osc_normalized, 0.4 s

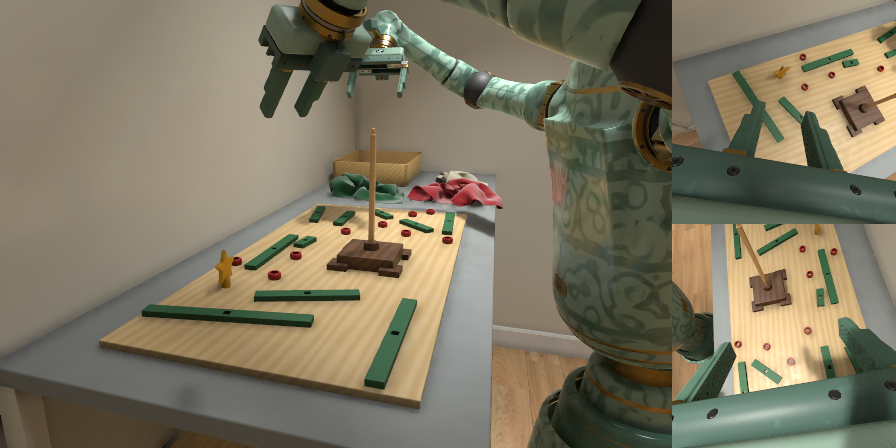R 502 -370 340, 12 67 -73, 98 -18 -1, 110. L 589 216 324, 48 -48 -73, -72 -70 -1, 40. Base. Camera 456 823 341, 11 -96 -26, -99 -12 0

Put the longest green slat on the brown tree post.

[0.000, 0.000, 0.000, 0.000, 0.000, 0.000, -1.00, 0.113, -0.084, -0.536, 0.005, -0.008, 0.442, 0.28, 0.000, 0.000, 0.000]
